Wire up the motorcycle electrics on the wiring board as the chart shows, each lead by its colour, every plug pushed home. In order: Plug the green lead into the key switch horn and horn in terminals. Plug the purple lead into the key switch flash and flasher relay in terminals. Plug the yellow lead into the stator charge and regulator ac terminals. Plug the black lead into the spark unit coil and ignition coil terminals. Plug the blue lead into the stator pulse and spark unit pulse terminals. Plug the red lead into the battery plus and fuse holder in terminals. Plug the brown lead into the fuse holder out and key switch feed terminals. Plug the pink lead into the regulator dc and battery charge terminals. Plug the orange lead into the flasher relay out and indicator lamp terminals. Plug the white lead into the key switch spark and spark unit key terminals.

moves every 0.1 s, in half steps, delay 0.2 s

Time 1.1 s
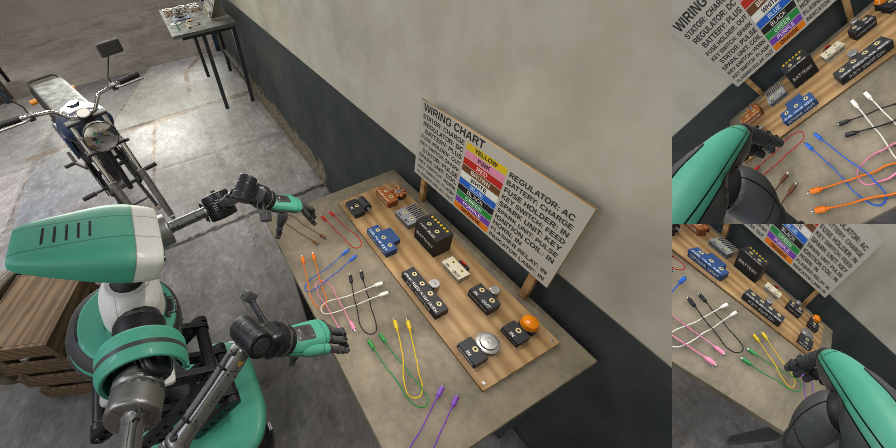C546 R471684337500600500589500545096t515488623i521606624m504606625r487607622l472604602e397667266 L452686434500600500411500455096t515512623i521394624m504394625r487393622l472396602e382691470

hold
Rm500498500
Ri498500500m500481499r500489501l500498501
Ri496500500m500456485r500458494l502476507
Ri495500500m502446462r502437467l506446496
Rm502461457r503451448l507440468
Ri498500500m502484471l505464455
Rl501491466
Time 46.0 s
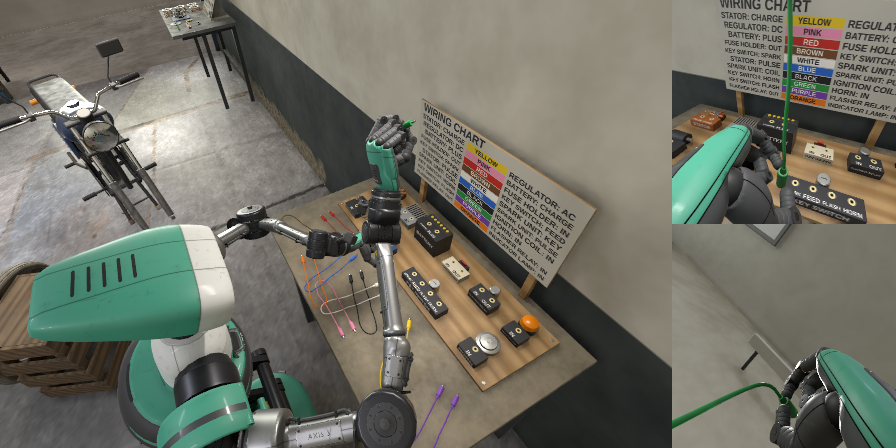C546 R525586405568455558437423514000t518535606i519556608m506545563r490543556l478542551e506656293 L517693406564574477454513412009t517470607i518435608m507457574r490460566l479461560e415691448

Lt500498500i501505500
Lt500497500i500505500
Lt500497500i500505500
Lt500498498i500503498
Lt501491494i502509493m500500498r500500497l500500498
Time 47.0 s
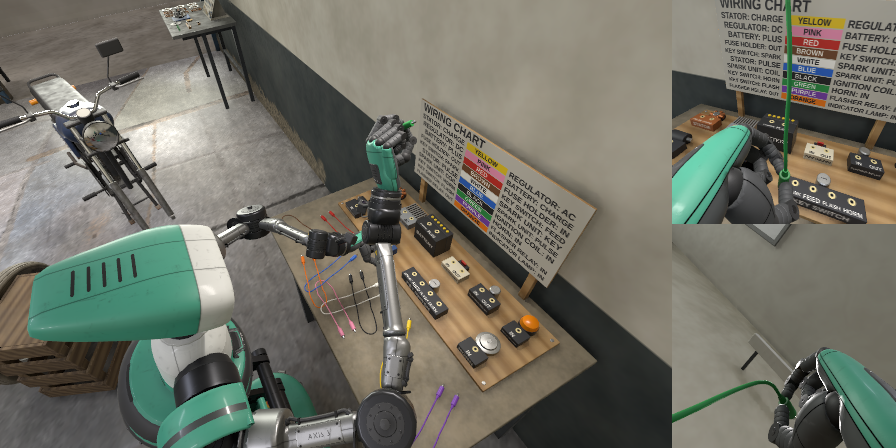C546 R525586405568455558437423514000t519535606i519555607m506545563r490543556l478542551e506656293 L517693406564574477454513412001t518466606i520443608m507457571r490460563l479460557e415691448

Lm500500497r500500497l500499498
L500498500
Lm500500497r500499497l500500498
hold
L500500500m500499498l500499498
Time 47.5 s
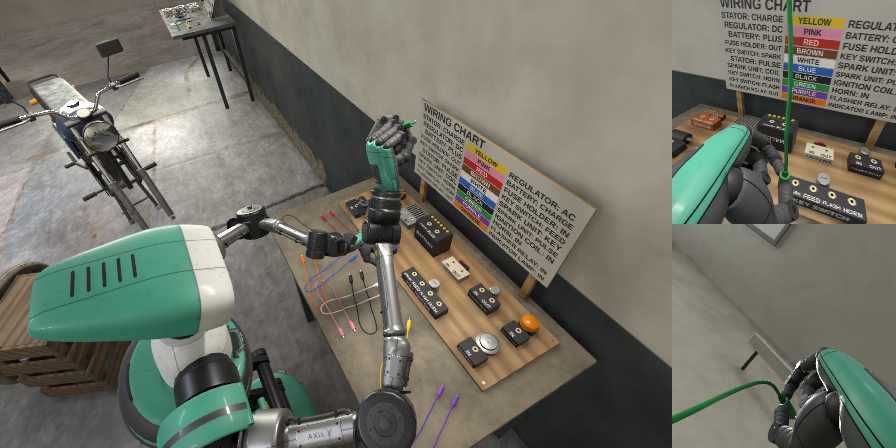C546 R525586405568455558437423514000t519535606i519555607m506545563r490543556l478542551e506656293 L517693406564574477454513412001t517466607i518443608m507457566r490460559l479459554e415692448

hold
Lm500499498r499499499l500499499
hold
hold
Lt501490495i502510495
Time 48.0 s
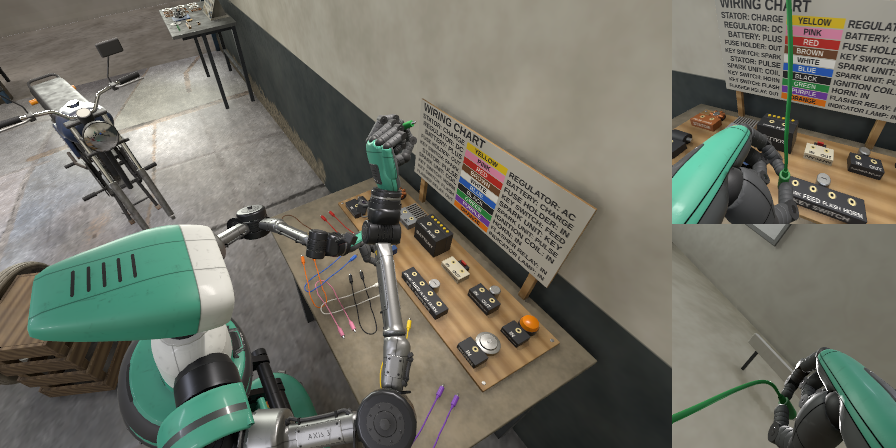C546 R525586405568455558437423514001t519535606i519555607m506545563r490543556l478542551e506656293 L517693406564574477454513412002t517466607i518443608m507455563r490458556l478458551e415692448

Lt500499500i500501500m500500501
Lt500501500i500499500
Lt500502500i500498500
Lt500503499i500498499
Lt500503500i499497500
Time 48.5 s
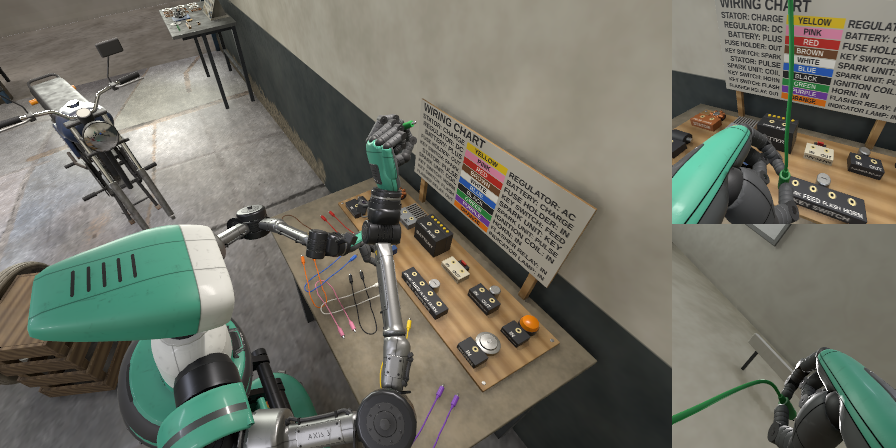C546 R525586405568455558437423514001t519535606i519556607m506545563r490543556l478542551e506656293 L517693406564574477454513412004t517467607i518442609m507455563r490458556l478458551e415692448

Lt500505500i499493500m500501504r501501504l501502502
Lt500502500i499494500m500500506l500501503
Lt500501500m500500506r500503504l500502506
Lm500500506r500501505
Ll500500503
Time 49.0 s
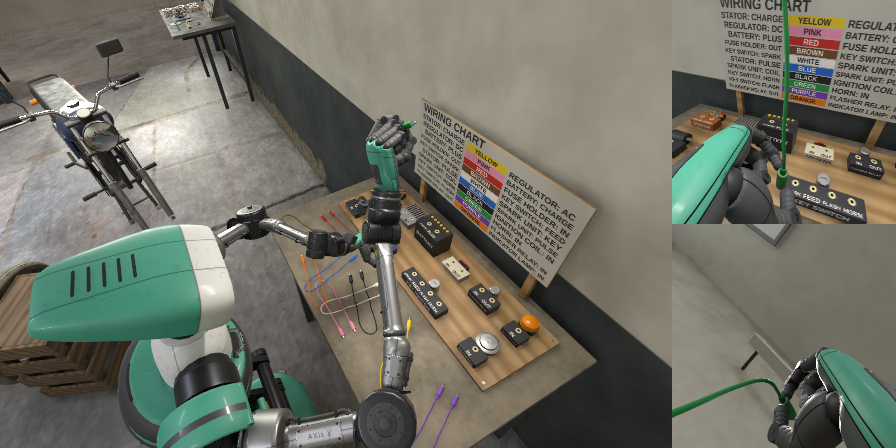C546 R525586405568455558437423514001t519535606i519556607m506545563r490543556l478542551e506656293 L517693406564574477454513412012t517472606i517435608m507456568r491459560l478460554e415692448

Lm500501503r500499503l501500502
L499498498
Lr500500502
Ll500500501
hold
